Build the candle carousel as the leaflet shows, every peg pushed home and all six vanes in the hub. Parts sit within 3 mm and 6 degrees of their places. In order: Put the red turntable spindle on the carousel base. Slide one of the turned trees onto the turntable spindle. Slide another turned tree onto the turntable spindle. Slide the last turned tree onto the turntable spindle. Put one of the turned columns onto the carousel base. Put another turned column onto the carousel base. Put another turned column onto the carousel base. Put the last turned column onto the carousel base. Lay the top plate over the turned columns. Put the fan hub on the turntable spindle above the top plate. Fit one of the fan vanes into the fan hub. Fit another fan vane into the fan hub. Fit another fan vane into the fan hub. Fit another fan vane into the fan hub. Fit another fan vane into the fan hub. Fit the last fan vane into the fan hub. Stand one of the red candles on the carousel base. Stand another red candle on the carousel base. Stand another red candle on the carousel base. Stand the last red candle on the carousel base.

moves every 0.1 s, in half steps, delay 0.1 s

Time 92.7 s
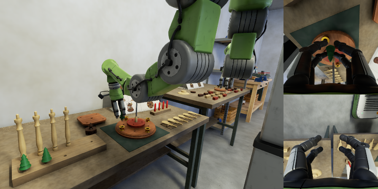C513 R654537502500600500426500433046t518469647i518531646m482531646r482469646e620498437 L474573436518598504476501597015t518515647i518485647m482484647r482515647e504520370

L533494555502570501500m500505499
L534494553503568499500
L532494550503564499500
L527496542502556501500
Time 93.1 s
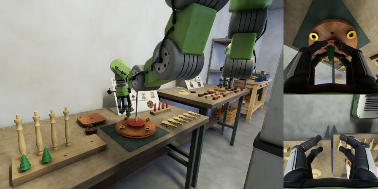C513 R654537502500600500426500433046t518469647i518531646m482531646r482469646e620498437 L481572448518598495526500597015t518515647i518485647m482484647r482515647e504513382

L521504532502542501500
L515512522502530501500
L506520510
L503520504501504498500m500505498
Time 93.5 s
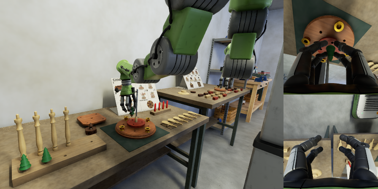C513 R654537502500600500426500433046t518469647i518531646m482531646r482469646e620498437 L485574454515598490552500586015t518515647i518485647m482484647r482515647e504510388

L501514498501500498500r500495498
hold
L500500496
hold
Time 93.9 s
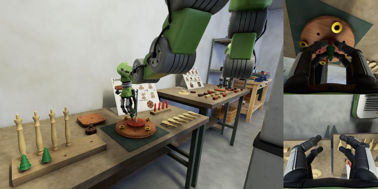C513 R654537502500600500426500433046t518469647i518531646m482531646r482469646e620498437 L485576454516598491552500585015t518515647i518485647m482485647r482515647e504510389

hold
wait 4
L504500497
L505502496
L505504496
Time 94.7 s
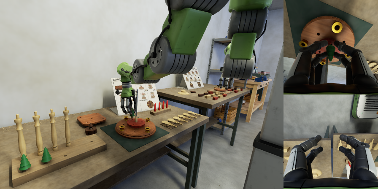C513 R654537502500600500426500433046t518469647i518531646m482531646r482469646e620498437 L485577454516598491552500585015t518515647i518485647m482485647r482515647e504510388

L502506497
L499508497
L499508497
L497508496
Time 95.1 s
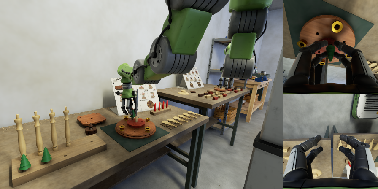C513 R654537502500600500426500433046t518469647i518531646m482531646r482469646e620498437 L486578454516598491552500585015t518515647i518485647m482485647r482515647e504511388

L497508496
L497508494m500505498
L497506494
L498508495
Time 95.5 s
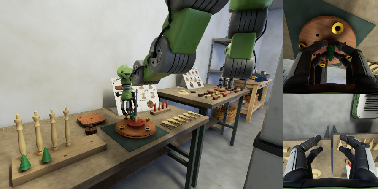C513 R654537502500600500426500433046t518469647i518531646m482531646r482469646e620498437 L485580454516598491552500585015t518515647i518485647m482485647r482515647e504512388

L499506497
Lm500505498
hold
hold
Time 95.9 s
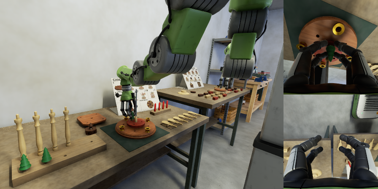C513 R654537502500600500426500433046t518469647i518531646m482531646r482469646e620498437 L485581454516598491552500585015t518515647i518485647m482485646r482515646e504512388

Lm500505499
hold
Lr500496499
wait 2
L499502497t500506500i500495500m500499499r500502499
L497500496t500508500i500492500m500495500r500505500
L497500496i500493500m500494500r500507500
Lm500493500r500506500
Lm500496500r500504500
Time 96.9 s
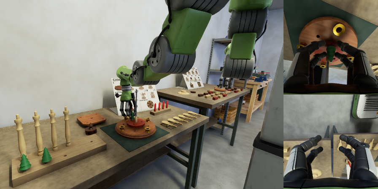C513 R654537502500600500426500433046t518469647i518531646m482531646r482469646e620498437 L484581454516598491552500585029t518523647i518478647m482480646r482520646e504512388

hold
L499496497
L498480499
L494462499
L486450492500496500500
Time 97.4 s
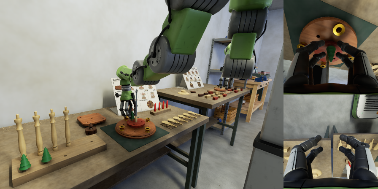C513 R654537502500600500426500433046t518469647i518531646m482531646r482469646e620498437 L484580454516598491552500585030t518523647i518477647m482478646r482523646e504511388

L481450480500486500500
L475464463500464500500
L469482449500444500500
L465496435498432499500
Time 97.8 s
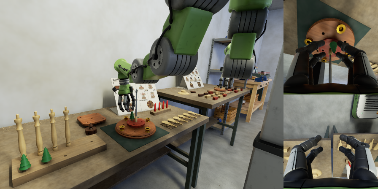C513 R654537502500600500426500433046t518469647i518531646m482531646r482469646e620498437 L480571450517598494537499593030t518523647i518477647m482478646r482523646e503512382

L464498429498428499500
L463502427498428499500
L462502429498428499500
L462502429498428499500
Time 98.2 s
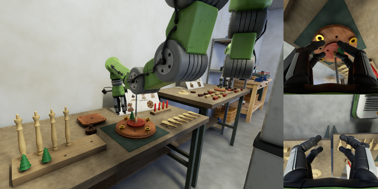C513 R654536501500600500426500433046t518469647i518531646m482531646r482469646e620498437 L472570436518598503487499599030t518523647i518477647m482478646r482523646e503520368

L462500429500428500500
L465502428498428499500
L465502428498428499500
L462502429498428499500
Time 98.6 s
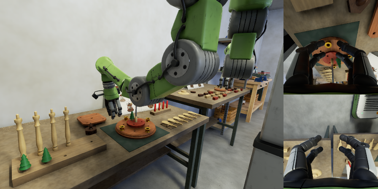C513 R654537502500600500426500433046t518469647i518531646m482531646r482469646e620498437 L464571422514598511439500579030t518523647i518477647m482478646r482523646e505526357

L462502429497428501500
L464500430497428501500
L465500430498428499500
L464502430500428500500
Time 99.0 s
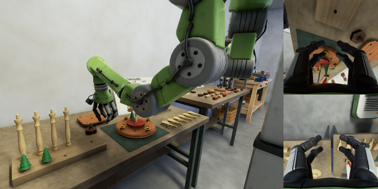C513 R654537502500600500426500433046t518469647i518531646m482531646r482469646e620498437 L456571408507598517408500539030t518523647i518477647m482478646r482523646e508530348

L464502430500428500500
L464500432498428499500
L465500435498428499500
L464502437497428501500
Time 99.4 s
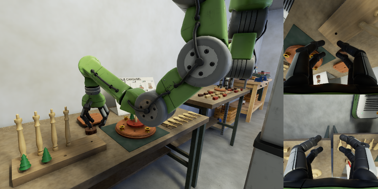C513 R654536501500600500426500433046t518469647i518531646m482531646r482469646e620498437 L448571395499598518401501488030t518523647i518477647m482478646r482523646e511533343

L464502437497428501500
L459500434500428500500
L456500427500428500500
L451500427498428499500
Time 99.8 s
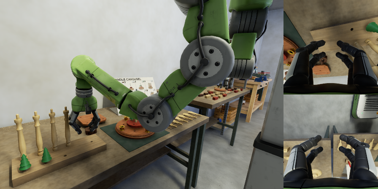C513 R654537502500600500426500433046t518469647i518531646m482531646r482469646e620498437 L441571383491598515416501446030t518523647i518477647m482478646r482523646e512534341

L452502430498428499500
L455502434500428500500
L457502437499430502500
L462502449497436501500
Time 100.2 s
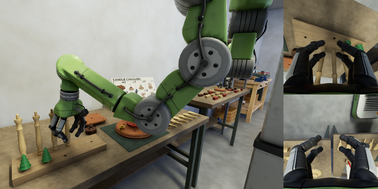C513 R654536502500600500426500433046t518469647i518531646m482531646r482469646e620498437 L430572368485599508459501409030t518523647i518477647m482478646r482523646e508535339

L469510460498444499500
L475520468500462500500
L478534474499478502500
L484546484
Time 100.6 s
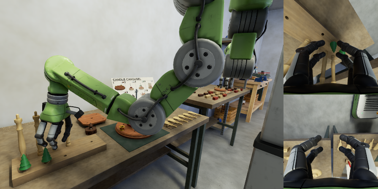C513 R654536502500600500426500433046t518469647i518531646m482531646r482469646e620498437 L424575360484599502492501400030t518523647i518477647m482478646r482523646e505536339

L488550493
L492544498
L494530499
L498516499
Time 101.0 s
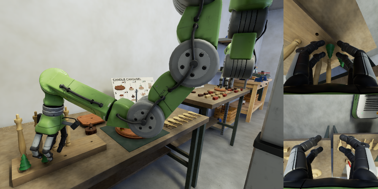C513 R654536501500600500426500433046t518469647i518531646m482531646r482469646e620498437 L421584359483599501494500400030t518523647i518477647m482478646r482523646e505537339

hold
hold
hold
hold
hold
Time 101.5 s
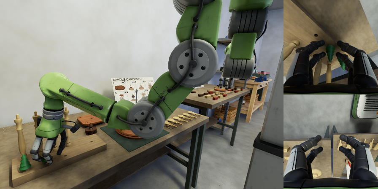C513 R654536501500600500426500433046t518469647i518531646m482531646r482469646e620498437 L421585359483599501494500400030t518523647i518477647m482478646r482523646e505537339

hold
Lt500494500i500505500m500504501r500496501
L502500497
Lt500494500i500505500m500504500r500496500
Lt500496500i500505500m500505500r500494500
L501498498t500496498i500506498m500506498r500494498
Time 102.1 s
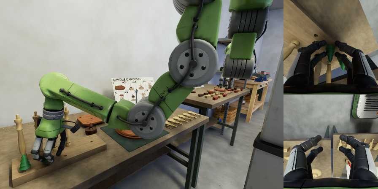C513 R654536501500600500426500433046t518469647i518531646m482531646r482469646e620498437 L421585359483599501494500400018t518516647i518482647m482482647r482519647e505537339

Lt500499500i500502500m500502500r500498500
Lm500502500r500498500
Li500499501
hold
